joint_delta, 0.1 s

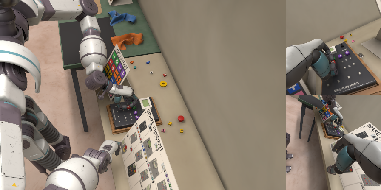R joints 31 90 -74 133 49 -16 3, 310 -293 877, 4 5 -100, 58 81 6, 70, tips 21 13 153, 30 103 155, 6 104 155. L joints 65 41 -110 125 -5 -77 114, 469 30 833, 19 -17 -97, -98 -5 -18, 3, tips 25 -40 133, 28 -72 135, 9 -56 79. Torso joints 569. Base. Camera 275 -1005 2094, 17 65 -74, 97 -24 1

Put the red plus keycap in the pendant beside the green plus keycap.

R500500500500501500499500t500500500i500500500m500500500 L492493507500502477508497t502490495i501508495m500501501
